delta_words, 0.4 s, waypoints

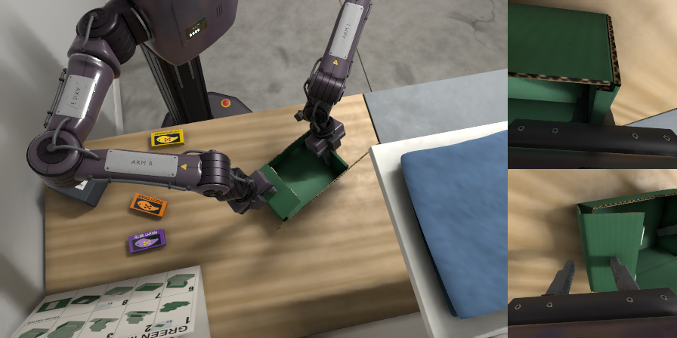R 33 956 253, 39 91 10, 72 -37 59, 55. L 240 1032 392, 32 87 -37, 76 0 65, 10. Base. Camera 1054, 1 94 33, 100 -1 0

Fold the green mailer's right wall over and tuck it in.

R right 21 down 19 away 8 tipnear 7 cw 2 tipright 2 close 1 L right 1 down 10 near 1 tipnear 1 tipright 1 close 1 B500500500
